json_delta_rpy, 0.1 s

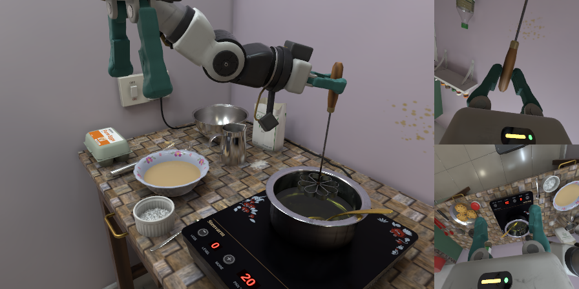R 377 -142 1166, 0 0 -100, 0 100 0, 72. L 716 -125 1100, 88 -40 -26, 42 91 0, 16. Camera 269 -420 1236, 52 72 -45, 81 -59 0

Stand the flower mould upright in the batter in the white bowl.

{"left": {"position": {"x": -0.2, "y": 0.2, "z": 11.0}, "grip": 0.09}}
